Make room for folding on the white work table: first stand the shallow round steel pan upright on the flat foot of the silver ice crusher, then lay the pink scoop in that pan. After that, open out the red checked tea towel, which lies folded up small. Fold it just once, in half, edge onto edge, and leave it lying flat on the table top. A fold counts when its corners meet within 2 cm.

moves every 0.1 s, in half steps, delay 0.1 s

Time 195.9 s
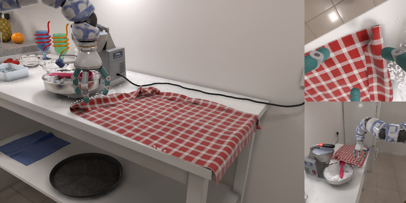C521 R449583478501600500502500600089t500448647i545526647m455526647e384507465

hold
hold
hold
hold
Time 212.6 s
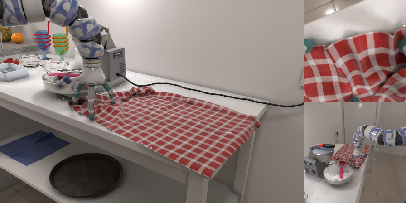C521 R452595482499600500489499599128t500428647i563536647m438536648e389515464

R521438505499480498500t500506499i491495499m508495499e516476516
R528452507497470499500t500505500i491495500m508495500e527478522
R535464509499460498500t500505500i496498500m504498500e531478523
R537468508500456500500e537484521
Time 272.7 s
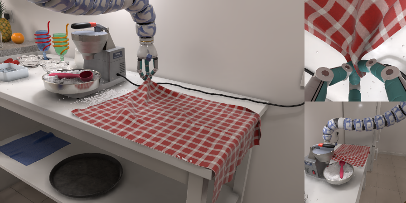C521 R499588549506599509409502540000t500495647i509507647m495502645e458506488

hold
hold
hold
hold
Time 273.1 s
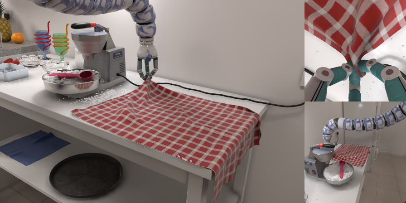C521 R499588549506599509409502540000t500495647i509507647m495502645e458506488

hold
hold
hold
hold
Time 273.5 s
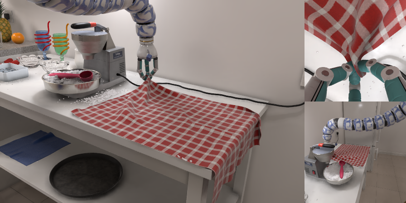C521 R499588549506599509409502540000t500495647i509507647m495502645e458506488

hold
hold
hold
hold
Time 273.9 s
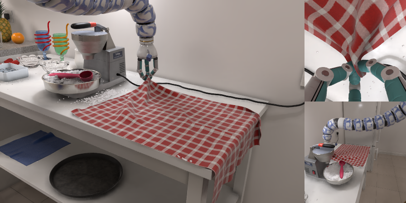C521 R499588549506599509409502540000t500495647i509507647m495502645e458506488

hold
hold
hold
hold
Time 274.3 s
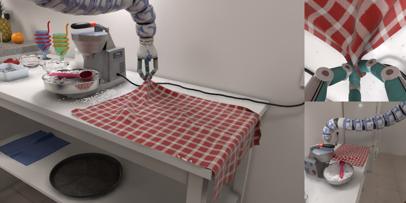C521 R499588549506599509409502540000t500495647i509507647m495502645e458506488

hold
hold
hold
hold
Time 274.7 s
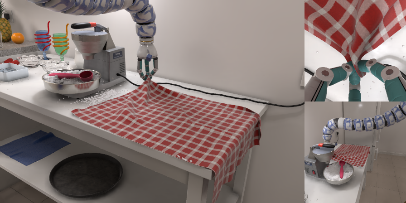C521 R499588549506599509409502540000t500495647i509507647m495502645e458506488

hold
hold
hold
hold
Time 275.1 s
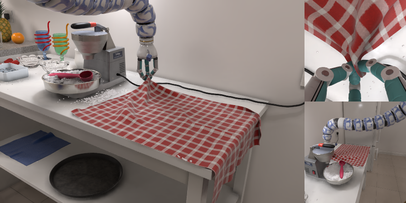C521 R499588549506599509409502540000t500495647i509507647m495502645e458506488

hold
R488500515503498497500
R480502528509496495500
R472504541512496492500
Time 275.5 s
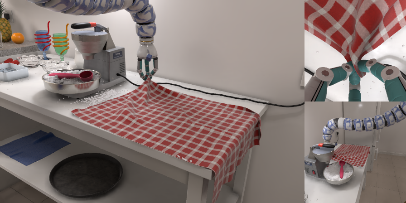C521 R499588550507599510408503540000t500495647i509507647m495502645e456507489

R471504546516496490500
R471508546515496488500
R470512542514494491500
R473516539514494491500
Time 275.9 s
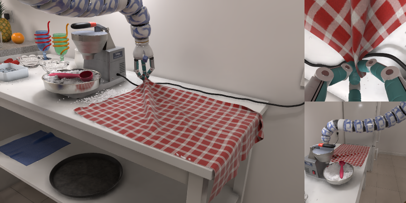C521 R495589557512598517408504538000t500495647i509507647m495502645e450509490

R474518534512494492500
R476518529512496492500
R479518526510496492500
R486510520509498495500
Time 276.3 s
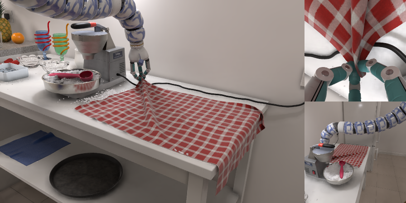C521 R491592563515596524407506535000t500495647i509507647m495502645e446513490

hold
hold
hold
R497498499
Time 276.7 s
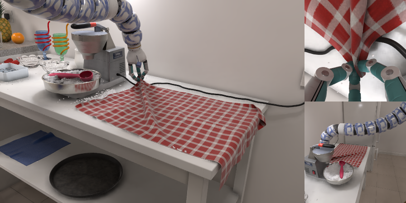C521 R490593565516595527407506535000t500495647i509507647m495502644e445514490

hold
hold
hold
Rt500525480i469480471m527486475
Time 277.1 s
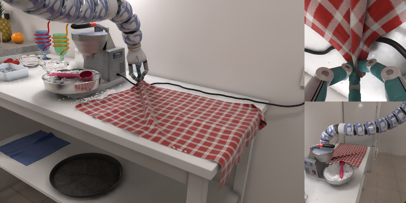C521 R490593565516595527407506535000t500495647i509507647m495502644e445514490

Rt500503493i489492490m507497493
Rt500484499i509504499m487509501
Rt500480500i514507500m483513503
Rt500481502i516509502m481514504
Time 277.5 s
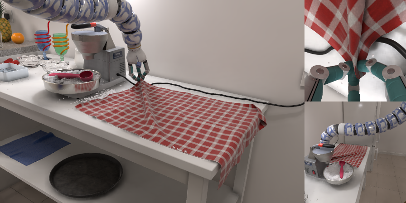C521 R490594565516595527407506535010t500486645i512507645m490505643e445514490

Rt500492501i509505501m490506502
Rt500499500i502502500m497501500
Ri499500500m501499500
hold
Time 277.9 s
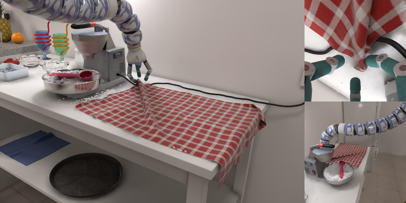C521 R490593565516595527407506535038t500473646i523514646m477513646e445514490

hold
R496482495t500492500i507504500m493504500
R496464489m493504500
R496452476t500494500
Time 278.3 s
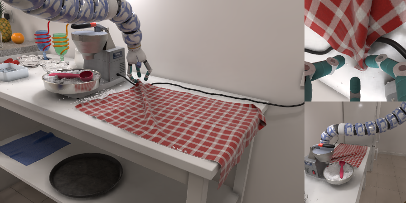C521 R490592565516595527406506535044t500469646i526515646m474515646e443513490

R496450463498502501500e448500501
R496454453e440508504
R496460446497504499500
R496468440496506499500
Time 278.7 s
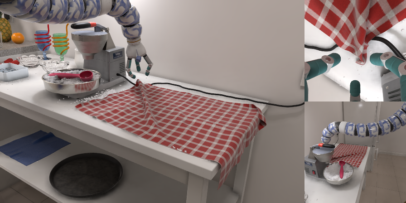C521 R490584558516595527407505536053t500466646i530517646m470517646e434514489

R497464431496506499500
R499460418494508502500
R497464418494508502500
R497466429
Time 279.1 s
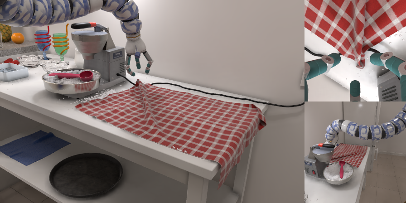C521 R490579547516595525408505539053t500466646i530517646m470517646e425513488

R498476450
R497486473496502499500
R497492491
Re504518501
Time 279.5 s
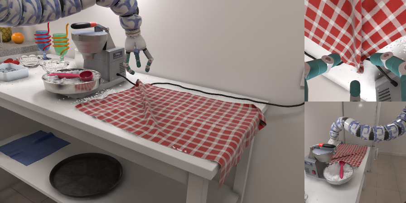C521 R490576539516596523409506541053t500466646i530517646m470517646e422512487

hold
hold
hold
hold
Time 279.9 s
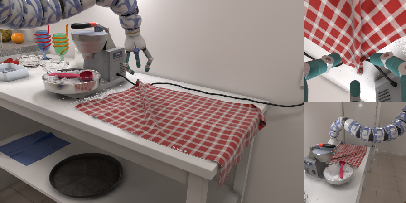C521 R490576539516596523409506541053t500466646i530517646m470517646e422514488

hold
hold
hold
hold
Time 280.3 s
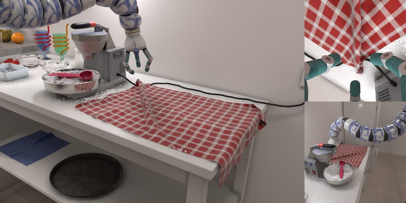C521 R490575539516596522409506541053t500466646i530517646m470517646e422514488

hold
hold
hold
hold
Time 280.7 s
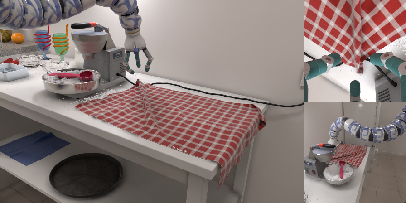C521 R490575539516596522409506541053t500466646i530517646m470517646e422514488

hold
hold
hold
hold
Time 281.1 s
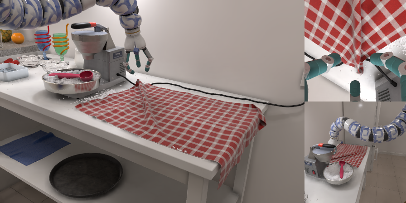C521 R490575539516596522409506541053t500466646i530517646m470517646e422514488

hold
hold
hold
hold
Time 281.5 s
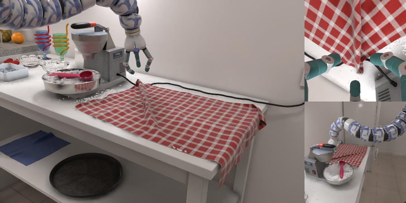C521 R490575539516596522409506541053t500466646i530517646m470517646e422514488

hold
hold
hold
hold
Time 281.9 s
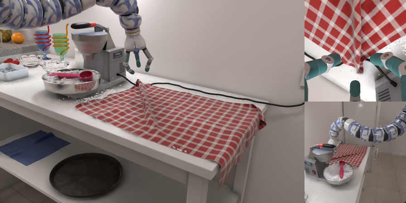C521 R490575539516596522409506541053t500466646i530517646m470517646e422514488

hold
hold
hold
hold
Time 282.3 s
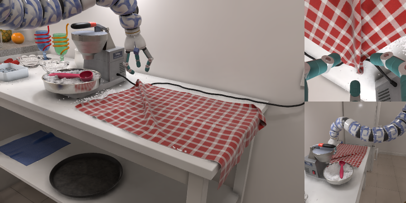C521 R490575539516596522409506541053t500466646i530517646m470517646e422514488

hold
hold
hold
hold
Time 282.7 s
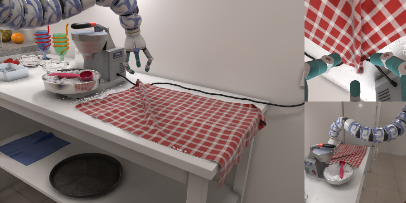C521 R490575539516596522409506541053t500466646i530517646m470517646e422514488

hold
hold
hold
hold
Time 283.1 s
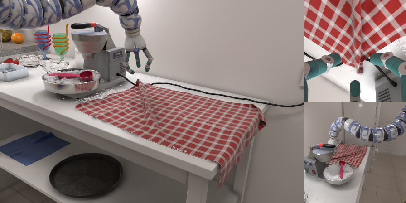C521 R490575539516596522409506541053t500466646i530517646m470517646e422514488

hold
hold
R486508490495504504500
R474520479491510510500
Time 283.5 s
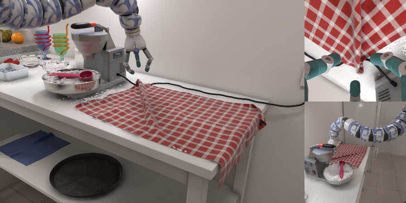C521 R489576539515597521409506541053t500466646i530517646m470517646e422514488

R460532469484514514500
R451540462481516517500
R445544458479518518500
R443546456477518519500
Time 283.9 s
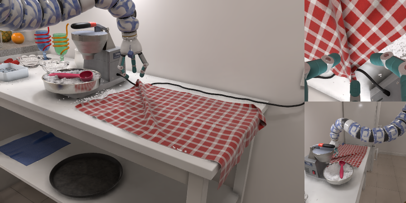C521 R481583532508599510413502549053t500466646i530517646m470517646e421516488

R449540463479516518500
R460532469484512514500
R474520479489508510500
hold
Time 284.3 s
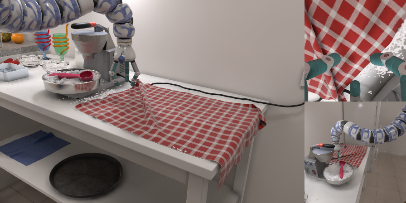C521 R475588527501600501417500555053t500466646i530517646m470517646e421518488

hold
hold
hold
hold
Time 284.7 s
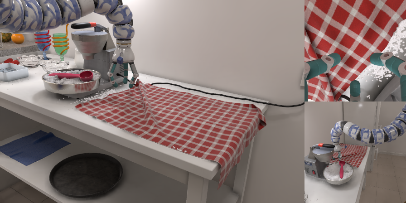C521 R475589527500600500417500555053t500466646i530517646m470517646e421518488

hold
R498498501
hold
hold
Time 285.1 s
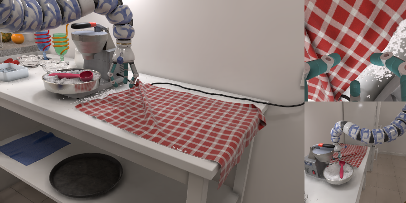C521 R475589527500600500417500555053t500466646i530517646m470517646e421518488

hold
hold
hold
hold
